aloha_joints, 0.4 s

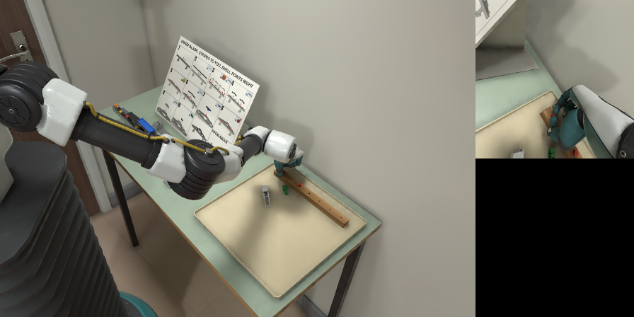R joints -8 58 63 68 -32 -6, 335 -684 24, 0 0 -100, 94 -35 0, 0, tips 18 36 106, 19 55 108, 7 44 64, -9 41 58, -20 38 54. Torso joints 451. Base. Camera -564 -571 916, 73 2 -68, 3 -100 0
[-0.138, 1.015, 1.105, 1.187, -0.557, -0.108, 0.00, 0.018, 0.036, 0.106, 0.019, 0.055, 0.108, 0.007, 0.044, 0.064, -0.009, 0.041, 0.058, -0.020, 0.038, 0.054, 0.451, 0.000, 0.000, 0.000]

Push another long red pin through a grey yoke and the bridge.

[-0.261, 1.121, 1.238, 1.150, -0.548, 0.078, 0.00, 0.019, 0.041, 0.103, 0.020, 0.049, 0.104, 0.007, 0.044, 0.064, -0.010, 0.040, 0.058, -0.020, 0.038, 0.054, 0.451, 0.000, 0.000, 0.000]
